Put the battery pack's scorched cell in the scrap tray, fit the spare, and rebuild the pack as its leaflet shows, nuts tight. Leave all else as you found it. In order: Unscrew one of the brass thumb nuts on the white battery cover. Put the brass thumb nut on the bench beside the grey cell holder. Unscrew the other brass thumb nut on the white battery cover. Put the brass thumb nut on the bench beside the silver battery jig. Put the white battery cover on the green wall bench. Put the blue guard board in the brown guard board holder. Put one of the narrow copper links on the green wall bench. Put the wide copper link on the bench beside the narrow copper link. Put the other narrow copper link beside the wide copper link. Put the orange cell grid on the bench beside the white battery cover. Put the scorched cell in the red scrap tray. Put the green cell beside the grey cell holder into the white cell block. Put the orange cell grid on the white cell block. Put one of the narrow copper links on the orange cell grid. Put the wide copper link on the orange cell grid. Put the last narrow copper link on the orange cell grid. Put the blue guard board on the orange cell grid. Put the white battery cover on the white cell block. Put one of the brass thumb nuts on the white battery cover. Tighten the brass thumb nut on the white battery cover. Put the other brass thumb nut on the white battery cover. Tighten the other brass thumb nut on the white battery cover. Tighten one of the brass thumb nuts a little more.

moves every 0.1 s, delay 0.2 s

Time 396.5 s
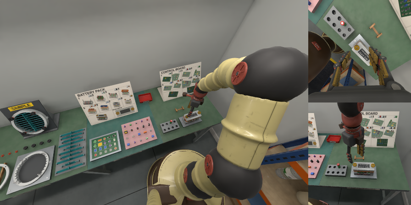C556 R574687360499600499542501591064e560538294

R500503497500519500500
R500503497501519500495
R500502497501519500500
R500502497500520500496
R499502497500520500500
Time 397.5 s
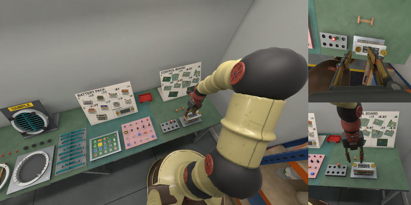C556 R573691358499600500591501542051e560539295

R500503497500520500497
R500502497500518500500
R500501498501511500500
R500499499501504500500
hold
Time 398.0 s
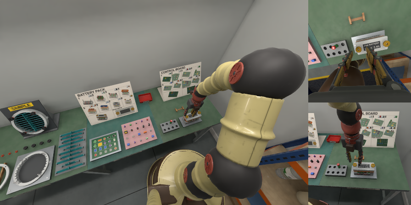C556 R573693356499600500600501510048e561540296

R500498499500500500500
hold
R499504499500502500492
R497513500500506500500
R496518500500507500491
R498515500
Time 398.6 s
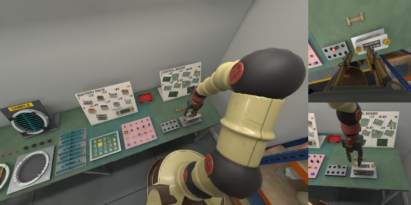C556 R573694357499600500600501506048e561541298

R500510499
R500507499
R500505498
R500502499
hold
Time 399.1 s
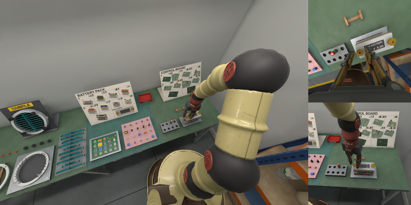C556 R571701357499600500600501501039e561544303

R500499499
hold
hold
R501499500500499500500
R501500500500498500476
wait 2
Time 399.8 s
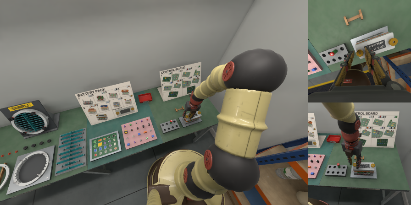C556 R572702357499600500600501502039e561544303

hold
hold
hold
hold
hold
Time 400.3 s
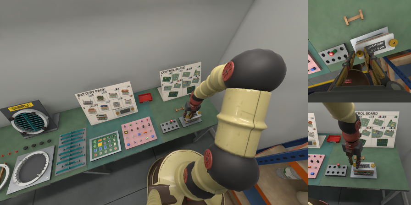C556 R572702357499600500600501503024e561544303

hold
hold
hold
hold
R500498499500489500500
